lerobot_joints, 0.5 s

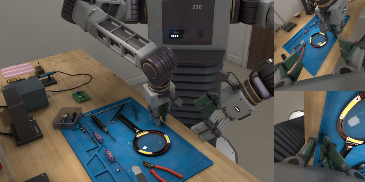R joints 108 20 -115 86 -58 88 17, 526 -55 32, -31 -9 -95, 62 -77 -13, 16. L joints 86 47 -87 87 -49 59 -61, 635 73 100, 0 -79 -62, -100 -1 1, 112. Torso joints 246. Camera 1264 87 552, -84 -24 -49, -23 97 -7
{"right_j1.pos": 108.5, "right_j2.pos": 20.4, "right_j3.pos": -115.0, "right_j4.pos": 86.0, "right_j5.pos": -58.2, "right_j6.pos": 87.5, "right_j7.pos": 16.9, "right_grip.pos": 14, "left_j1.pos": 86.3, "left_j2.pos": 46.5, "left_j3.pos": -86.8, "left_j4.pos": 87.4, "left_j5.pos": -48.9, "left_j6.pos": 59.2, "left_j7.pos": -61.4, "left_grip.pos": 100, "t1.pos": 246.0}

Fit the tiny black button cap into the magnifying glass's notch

{"right_j1.pos": 108.2, "right_j2.pos": 20.2, "right_j3.pos": -115.2, "right_j4.pos": 85.8, "right_j5.pos": -58.4, "right_j6.pos": 87.4, "right_j7.pos": 16.8, "right_grip.pos": 6, "left_j1.pos": 86.3, "left_j2.pos": 46.5, "left_j3.pos": -86.8, "left_j4.pos": 87.3, "left_j5.pos": -48.9, "left_j6.pos": 59.2, "left_j7.pos": -61.4, "left_grip.pos": 100, "t1.pos": 246.0}
